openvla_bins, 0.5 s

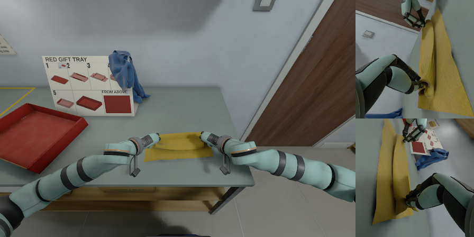R 116 93 596, 0 20 98, -80 -58 12, 0, tips 14 31 105, 20 39 105, 2 38 106. L -97 99 593, 1 19 98, -81 57 -10, 0, tips 11 -30 104, 15 -42 105, 3 -35 103. Base. Head 0 36. Camera 1315, 0 -68 -73

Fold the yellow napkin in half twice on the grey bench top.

126 96 124 116 128 129 0 128 128 128 128 128 128 128 128 128 126 99 122 117 127 129 0 128 128 128 128 128 128 128 128 128 128 128 128 128 128
